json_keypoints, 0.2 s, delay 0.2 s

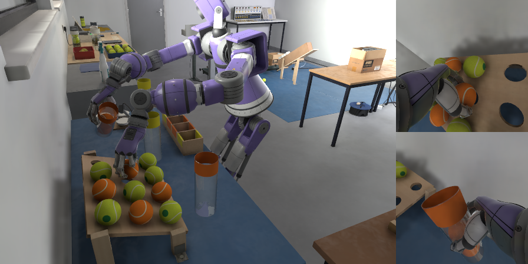R 644 102 188, -2 16 -99, 99 16 0, 68, tips 16 4 124, 24 87 125, 6 87 125, -10 43 56. L 616 431 150, 0 0 -100, -65 -76 0, 55, tips 16 -11 125, 24 -82 125, 7 -82 125, -10 -40 61. Base. Camera 699 1194 668, -35 -81 -46, -92 39 0
{"right": {"points": [646.7, 83.5, 306.7, 600.5, 95.5, 188.2, 687.0, 109.3, 188.2], "thumb": [15.7, 4.4, 124.5], "index": [23.6, 86.8, 125.1], "middle": [6.1, 87.3, 125.3], "ring": [-10.2, 42.8, 55.9]}, "left": {"points": [615.5, 430.7, 270.1, 591.5, 402.5, 150.0, 640.5, 459.3, 150.2], "thumb": [15.5, -11.5, 124.5], "index": [24.1, -81.5, 125.5], "middle": [6.7, -81.5, 124.9], "ring": [-10.0, -40.5, 61.1]}, "base": [0.0, 0.0, 0.000]}

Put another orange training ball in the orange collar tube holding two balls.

{"right": {"points": [646.2, 83.6, 307.0, 607.3, 96.6, 188.5, 679.2, 108.0, 188.5], "thumb": [17.6, 37.3, 120.5], "index": [22.3, 70.6, 124.1], "middle": [5.5, 72.4, 122.4], "ring": [-10.2, 42.8, 55.8]}, "left": {"points": [564.8, 422.3, 337.7, 548.5, 389.0, 219.4, 587.7, 437.5, 216.9], "thumb": [15.2, -18.7, 124.1], "index": [23.4, -77.5, 124.9], "middle": [6.2, -76.0, 124.5], "ring": [-10.0, -41.8, 56.5]}}
